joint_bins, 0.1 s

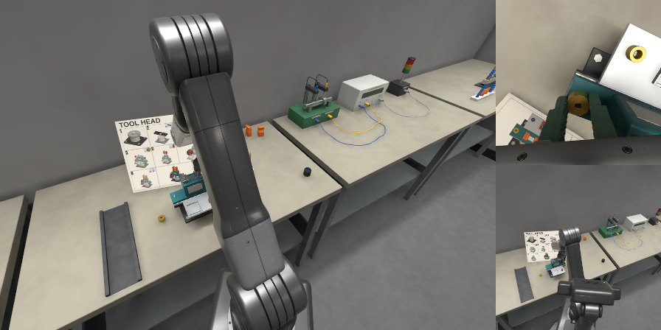R joints -37 40 93 0 47 -28, 472 232 122, 0 0 -100, -91 42 0, 25. Torso joints 539. Base. Camera -86 14 736, 72 10 -68, 14 -99 0

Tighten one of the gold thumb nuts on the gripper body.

128 128 128 128 128 169 1 128 128 128 128
